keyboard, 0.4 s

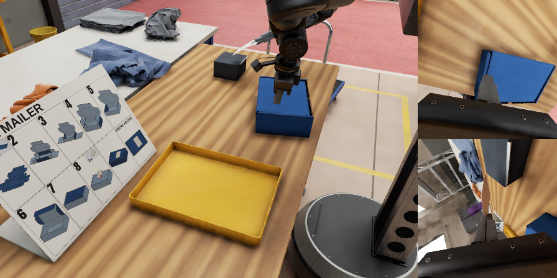R 195 455 1254, -90 35 -25, 39 91 -16, 0. L 210 499 868, -3 97 25, 16 -24 96, 0. Base. Camera 635, 0 60 80, 100 0 0

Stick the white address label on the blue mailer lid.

R> d38 r2 s104 q5 x1
